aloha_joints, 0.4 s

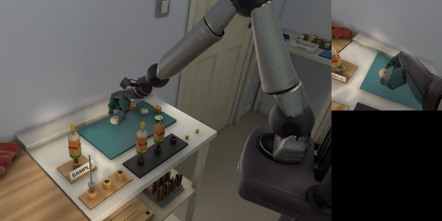R joints -2 32 -1 109 -11 -2 40, 603 40 125, 11 28 -95, 93 -36 1, 18, tips 15 23 125, 15 68 125, 6 45 64, -10 42 57, -22 41 53. Torso joints 680. Camera 158 738 710, 29 -78 -55, -91 -40 9
[-0.030, 0.566, -0.015, 1.900, -0.198, -0.039, 0.689, 0.19, 0.015, 0.023, 0.125, 0.015, 0.068, 0.125, 0.006, 0.045, 0.064, -0.010, 0.042, 0.057, -0.022, 0.041, 0.053, 0.680]

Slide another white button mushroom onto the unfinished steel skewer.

[0.199, 0.237, 0.166, 2.153, -0.200, 0.050, 0.641, 0.03, 0.015, 0.030, 0.123, 0.016, 0.061, 0.124, 0.006, 0.045, 0.064, -0.011, 0.042, 0.057, -0.021, 0.041, 0.053, 0.680]
